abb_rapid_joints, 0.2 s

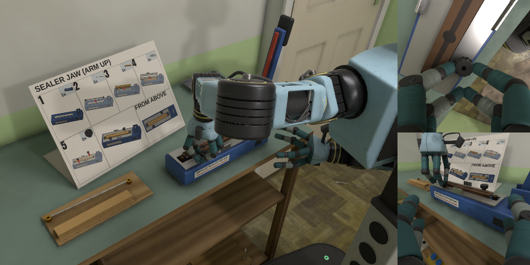R joints -29 11 -65 118 -68 -8 135, 205 196 92, 56 83 -2, 83 -56 1, 112, tips 19 -66 131, 19 66 131, -19 66 131, -19 -66 131. L joints 50 123 -69 139 -86 65 -115, 250 420 86, 0 0 -100, -70 -72 0, 19, tips 18 18 130, 19 -18 131, -19 -5 127, -19 6 127. Torso joints 654. Base. Camera -430 750 757, 71 -33 -62, -39 -92 4
T_ROB_R: MoveAbsJ [-29.1,10.9,-65.2,117.5,-67.6,-7.9,135.2], vmax, fine, tool0;
T_ROB_R: g_MoveTo 111.7;
T_ROB_R: Set_thumb [18.6,-65.9,131.1];
T_ROB_R: Set_index [18.6,65.7,131.2];
T_ROB_R: Set_middle [-18.6,65.7,131.2];
T_ROB_R: Set_ring [-18.6,-65.8,131.2];
T_ROB_L: MoveAbsJ [49.6,123.4,-68.8,138.9,-86.3,65.4,-115.2], vmax, fine, tool0;
T_ROB_L: g_MoveTo 19.5;
T_ROB_L: Set_thumb [18.4,17.7,130.0];
T_ROB_L: Set_index [18.6,-17.9,131.0];
T_ROB_L: Set_middle [-18.6,-5.4,126.9];
T_ROB_L: Set_ring [-18.6,5.8,126.8];
Set_torso [653.9];
Set_base [0.0,0.0,0.0];

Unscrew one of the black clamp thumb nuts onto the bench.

T_ROB_R: MoveAbsJ [-28.6,11.2,-65.7,117.9,-67.1,-8.5,135.0], vmax, fine, tool0;
T_ROB_R: Set_thumb [18.6,-65.8,131.2];
T_ROB_R: Set_ring [-18.6,-65.7,131.2];
T_ROB_L: MoveAbsJ [49.7,124.3,-68.6,140.6,-86.1,65.3,-92.9], vmax, fine, tool0;
T_ROB_L: g_MoveTo 4.7;
T_ROB_L: Set_thumb [18.6,2.0,124.3];
T_ROB_L: Set_index [18.6,7.5,119.7];
T_ROB_L: Set_middle [-18.6,5.6,121.3];
T_ROB_L: Set_ring [-18.6,-5.8,120.6];
Set_torso [652.3];
Set_base [-0.1,0.0,0.0];
